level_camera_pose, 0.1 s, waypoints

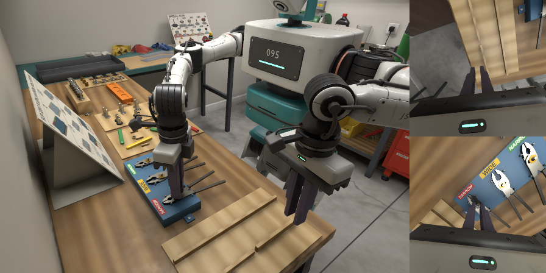R -69 466 483, 0 100 1, 26 -1 96, 13. L 189 408 357, 0 100 0, -47 0 88, 15. Base. Camera 521, 0 53 85, 100 -1 0
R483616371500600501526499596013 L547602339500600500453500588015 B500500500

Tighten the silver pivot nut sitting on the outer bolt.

R483616371500600500566500575000
